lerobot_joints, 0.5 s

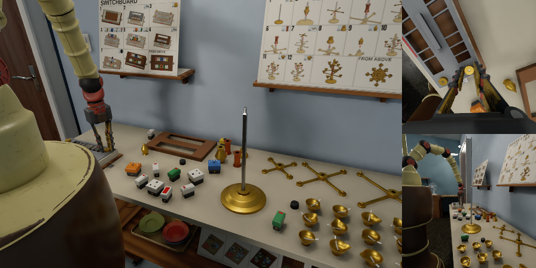R joints -21 38 39 78 1 25 144, 576 216 64, 0 1 -100, 83 -55 -1, 24. Torso joints 340. Base. Camera -246 -476 593, 85 28 -45, 28 -96 -5
{"j1.pos": -21.2, "j2.pos": 37.8, "j3.pos": 38.7, "j4.pos": 77.7, "j5.pos": 1.2, "j6.pos": 25.4, "j7.pos": 143.7, "grip.pos": 18, "t1.pos": 339.9, "forward.pos": 0.0, "left.pos": 0.0, "turn_left.pos": 0.0}

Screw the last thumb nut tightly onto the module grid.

{"j1.pos": -21.2, "j2.pos": 37.8, "j3.pos": 38.6, "j4.pos": 77.8, "j5.pos": 0.6, "j6.pos": 25.5, "j7.pos": 143.9, "grip.pos": 30, "t1.pos": 339.9, "forward.pos": 0.0, "left.pos": -0.1, "turn_left.pos": 0.0}
